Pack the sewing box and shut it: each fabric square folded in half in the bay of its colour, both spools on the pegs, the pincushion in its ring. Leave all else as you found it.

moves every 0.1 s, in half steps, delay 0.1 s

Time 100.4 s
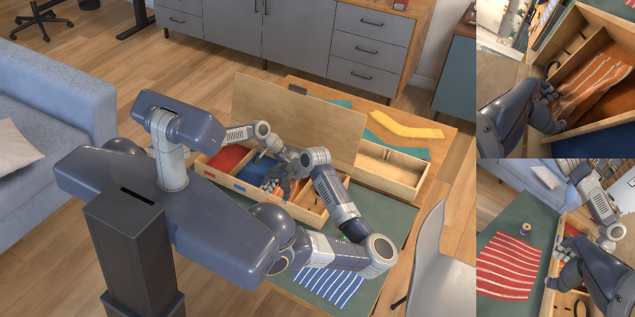C541 R531765510501600500427501568050t514515624i521579626m504579626r487580622l473582610e584737429 L551795565517596522409507540050t513486624i521422625m504421625r488424622l473421609e449736537

L492504495503468498500t502491499i500506499m500506499r500505500l500505500
L495504496504474502500t502493499i500505499m500506499r500506500l500506500
L500504496504486509500t503495500i500504500m500505500r500505500l500505500
L502502496504494514500t503495500i500504500m500504500r500504500l500504500
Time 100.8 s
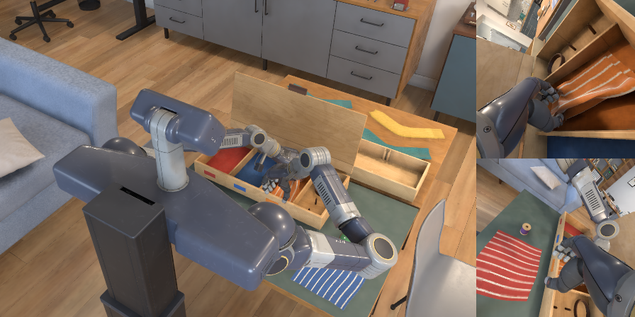C541 R531765510501600500427501568050t514515624i521579626m504579626r487580622l473582610e584737429 L549795565514595526403508524033t513475623i521428624m504426624r488428622l472426609e444735539

L502502499503496515500t501497500i500504500r500503500l500503500
L500504500502496511500t500499500m500503500r500504500l500504500
Lt500502501
Lt500503501i500500501m500501501r500503500l500503500
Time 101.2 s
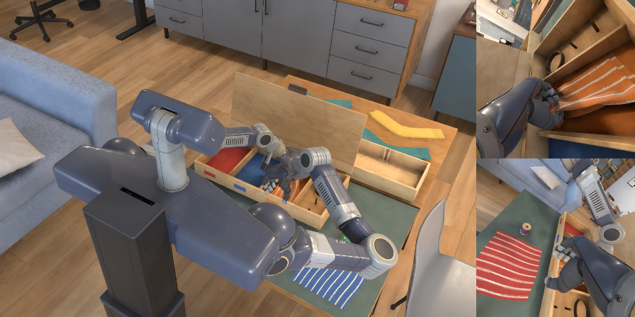C541 R531765510501600500427501568050t514515624i521579626m504579626r487580622l473582610e584737429 L550795565504596529402499519023t516470623i521433624m504431624r488433622l472431609e449731539

Lt500503501m500501501
Lr500502500l500502500
Lr500502500
Li500501500m500501500l500502500
Lt500501500
hold
L493506500499502498500t500496499i500503500m500502499
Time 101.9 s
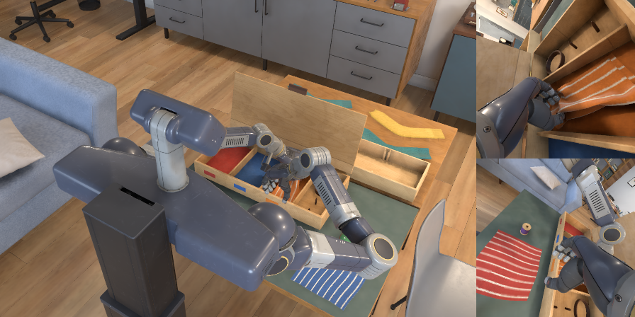C541 R531765510501600500427501568050t514515624i521579626m504579626r487580622l473582610e584737429 L550795565504596529402498519025t515473624i520433625m504433625r488438622l472436609e449731539

L491506501498504494500t500493499
L493506500498508494500t500496499m500501500r500499500l500499500
L494506499498510497500t500501500i501499500m500498500r500496500l500496500
L497506499499510498500t500513501i501489501m500489501r500490500l499486500
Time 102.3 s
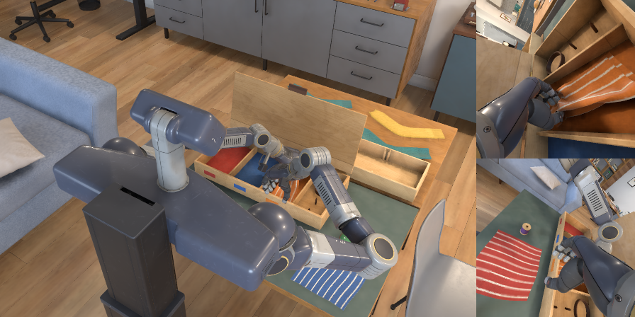C541 R531765510501600500427501568050t514515624i521579626m504579626r487580622l473582610e584737429 L550795565508596528402502521019t515469623i520435625m504435624r488438622l472436609e446734539

L499506498500510500500t500507502i501494501m500495501r500494500l500494500
L502506496501510502500t500511501i501487501m500491500r500489500l501489500
L504506495499508503500t500505501i501491501m500498500r500495500l501498500
L504506495499506503500t500514500i501484500m500492500r500490500l501491499
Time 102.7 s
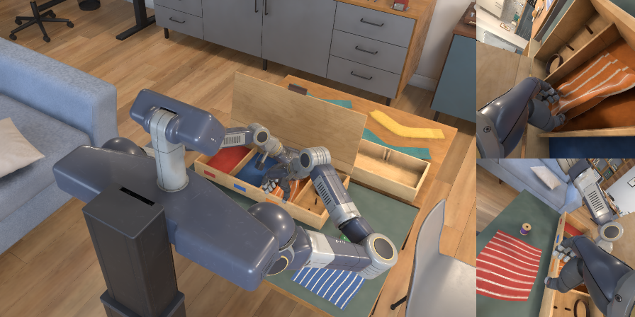C541 R531765510501600500427501568050t514515624i521579626m504579626r487580622l473582610e584737429 L550795565512596527404504528032t515476624i521431625m504428626r488430622l472427610e447735538

L504504495t500518499i500481499m500490500r500489500l501492500
L502504496501502502500t500519499i500481499
Lt501515499i500491500
Li500502501l500497500
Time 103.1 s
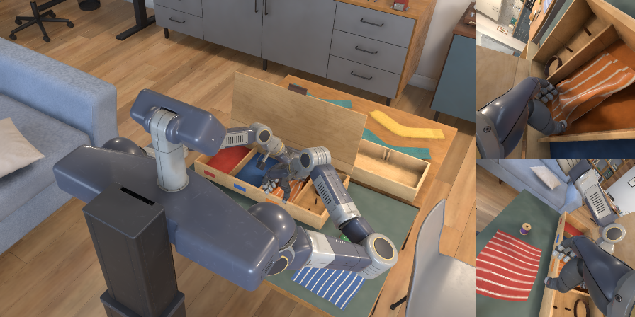C541 R531765510501600500427501568050t514515624i521579626m504579626r487580622l473582610e584737429 L551795565511596527405502532064t514492624i521410625m504416625r488416622l473415610e449735538

Lt502494501i500508501m500503500r500505500l499503499
Lt502483500i500511500m500505499
Lt502475499i500514500m500507499
Lr500502500
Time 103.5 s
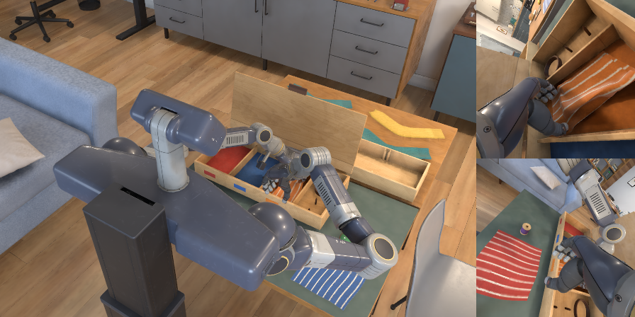C541 R531765510501600500427501568050t514515624i521579626m504579626r487580622l473582610e584737429 L551795565511596527405502532061t514492624i521413625m504418625r488418622l473418609e449735538

Li500508500m500506500r500506500l500505500
Lt500498500i500507500m500506501r500509500l500508500
Lt499508501i500502500m500504501r500509500l500508500
Li501502500m500503500r500506499l500506500
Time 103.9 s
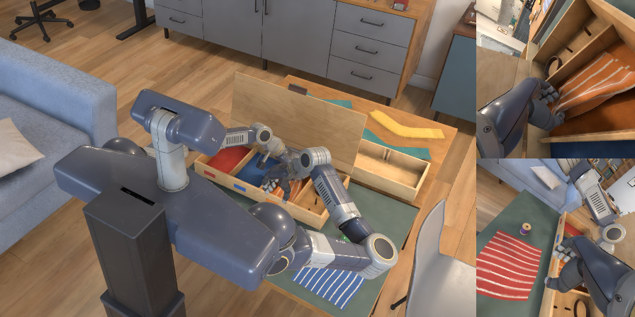C541 R531765510501600500427501568050t514515624i521579626m504579626r487580622l473582610e584737429 L551795565512596527405503532034t516473623i520422625m504425625r488424622l472423609e449735538

Lt499505501i501502500m500502500r500504500l500504500
hold
hold
L494492499
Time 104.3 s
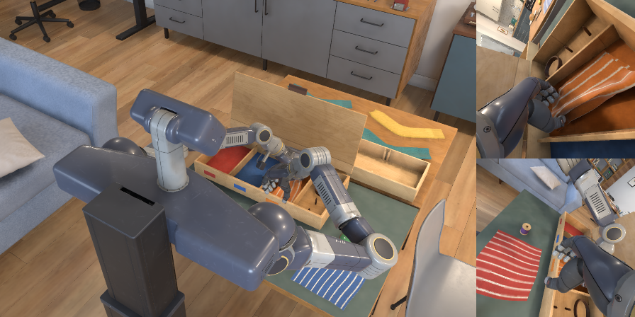C541 R531765510501600500427501568050t514515624i521579626m504579626r487580622l473582610e584737429 L551795565512596527405503532039t515480624i521423625m504428625r488431622l472429609e449735538

L494478499
L495458496r500501500l500501500
L494444490t500504500i500498500m500494500r500490500l501492500
L489438490t500513500i500489500m500485500r500484500l500482500
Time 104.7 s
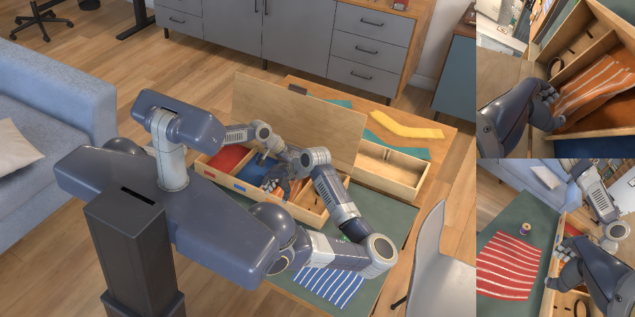C541 R531765510501600499427501568050t514515624i521579626m504579626r487580622l473582610e584737429 L551791565511596527405502532038t515480624i521425625m504429625r488432622l472429609e448733539

L483438492t500504500i500498500m500495500r500492499l500492500
L478442492t500509500i500493500m500492500r500490499l500491500e478470514
L475446495t500506500i500495500m500495500r500493500l500495500e475470513
L471452495498502501500e473476510
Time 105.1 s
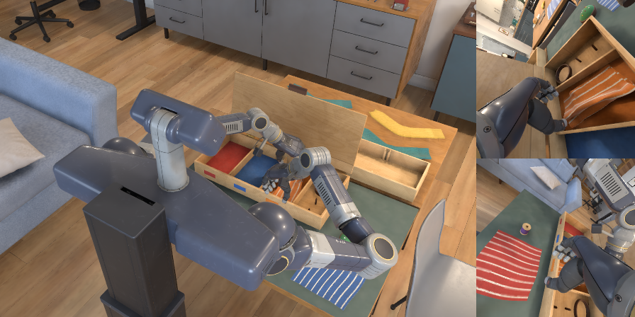C541 R531765510501600500427501568050t514515624i521579626m504579626r487580622l473582610e584737429 L548778563511596527405502532053t515487624i521419625m504419625r488419621l472417609e443727542

L466456496m500497500
L462460496496502500500
L458464498492504503500
L453468501489506505500
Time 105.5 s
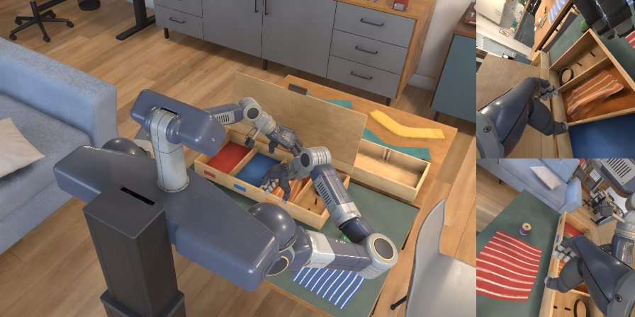C541 R531765510501600500427501568050t514515624i521579626m504579626r487580622l473582610e584737429 L541768562511596525406502533065t515493625i521413625m504413625r488412622l472411609e436722544

L449472502487506506500
L451476501488506503500
L457482499489506505500e477492501
L468488499491504504500
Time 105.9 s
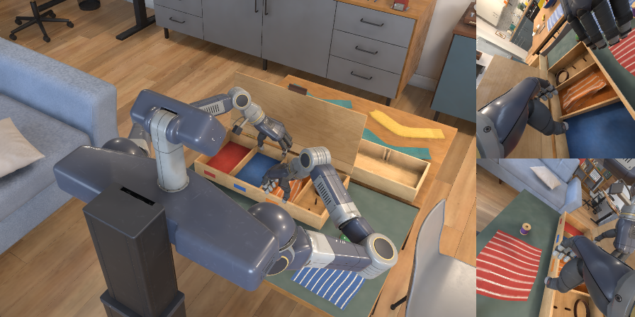C541 R531765510501600500427501568050t514515624i521579626m504579626r487580622l473582610e584737429 L531763562509598518407502537065t515494625i521413625m504413625r488412622l472411609e429722545

L478492500495502503500
L487496499497502502500
hold
hold
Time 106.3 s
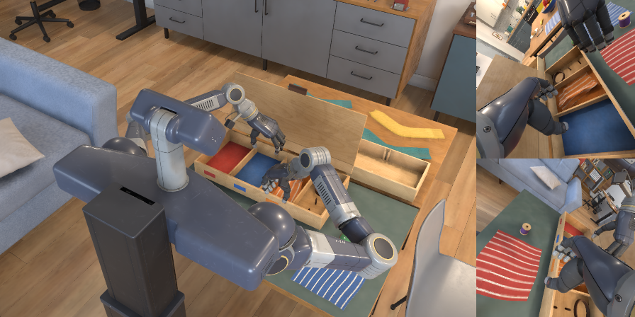C541 R531765510501600499427501568050t514515624i521579626m504579626r487580622l473582610e584737429 L525760562508599512408503539065t515494625i521413625m504413625r488412622l472411609e426720545

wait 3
L499500498
hold
L499500498
hold
hold
R494500490501498502500t501498500i500501500m500501500r500501500l500501500 L502500485498500501500
R485502481t501497500i500503500m500503500r500503500l500503500 L504502469497502502500
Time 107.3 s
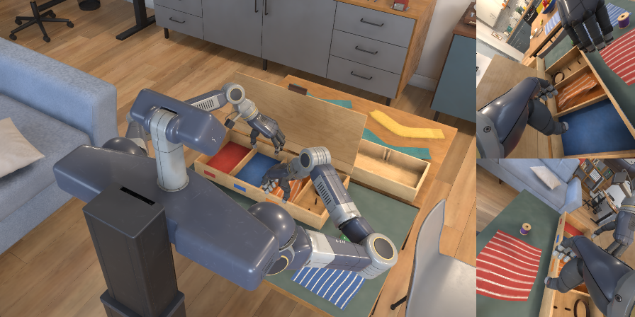C541 R531765510501600500427501568050t514515624i521579626m504579626r487580622l473582610e584737429 L525761562508599511408503539065t515494625i521413625m504413625r488412622l472411609e426721545

R480506472503496501500t500497500 L506504454494504502500
R476510466503494501500t500497500i500503500m500503500r500503500l500503500 L505504445492504503500
R473512462501494502500t500497500i500503500m500503500r500503500l500502500 L504508440492504505500e507502500
R473514462501496502500t500496500i500503500m500503500r500503500l500503500e498514478 L504512440492504505500t500499500r500501500e507502500
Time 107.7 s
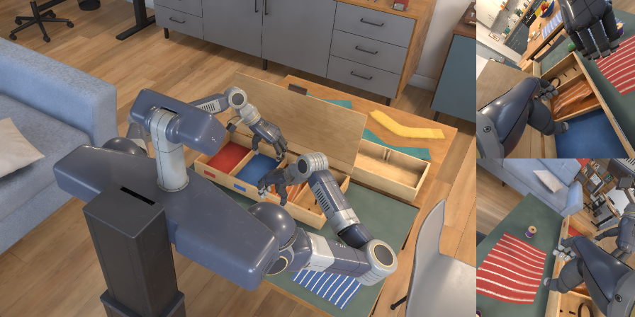C541 R527766505500600501425499566056t515512624i521582626m504582625r487583622l472585610e583740425 L526762553506600507409503541065t515494625i521413625m504413625r488412622l472411609e427722545

R473516465501496502500m500503500r500503500 L504512440492504503500m500501500e504508500
R474516467501496502500i500502500l500502500 L503514441494504502500e503512498
R474516467500496500500 L501518442496504500500e503512498
R474518467 L502518444497502502500
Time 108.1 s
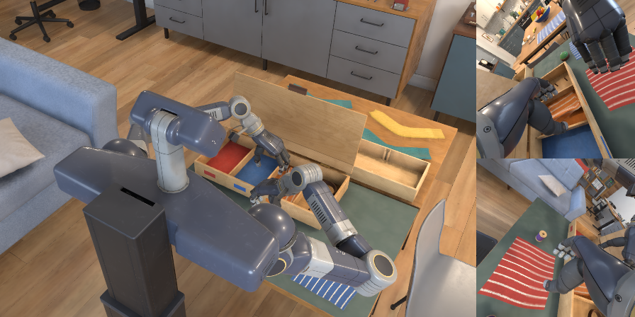C541 R521770497498600502423497563063t515508624i521585626m504586625r487586622l472589609e582744420 L527765540503600501410502544064t515493624i521413625m504414625r488413622l472411609e428723545

R474520467 L502520444
R475522468l500502499 L501520442
R477524467 L500524441497500499500
R477526465l500501500 L499526439
